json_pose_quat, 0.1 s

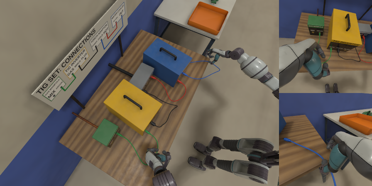R 494 -684 4, 35 36 -87, 73 -68 1, 30, tips 24 23 135, 25 93 136, 9 54 93. L 553 292 274, -29 -60 -75, -86 -18 48, 11, tips 24 -36 133, 26 -81 135, 9 -54 93. Base. Camera 648 390 1211, 19 -35 -92, -88 -48 0
{"right": {"position": [0.494, -0.684, 0.004], "rotation": [0.101, -0.885, -0.387, -0.239], "gripper": 0.030, "thumb": [0.024, 0.023, 0.135], "index": [0.025, 0.093, 0.136], "middle": [0.009, 0.054, 0.093]}, "left": {"position": [0.553, 0.292, 0.274], "rotation": [0.352, 0.766, -0.536, 0.058], "gripper": 0.011, "thumb": [0.024, -0.036, 0.133], "index": [0.026, -0.081, 0.135], "middle": [0.009, -0.054, 0.093]}, "base": [0.000, 0.000, 0.000]}

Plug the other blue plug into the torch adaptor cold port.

{"right": {"position": [0.492, -0.679, 0.025]}, "left": {"position": [0.554, 0.292, 0.274], "rotation": [0.352, 0.766, -0.535, 0.058], "gripper": 0.012, "thumb": [0.025, -0.036, 0.133], "index": [0.026, -0.082, 0.135], "middle": [0.009, -0.054, 0.092]}}
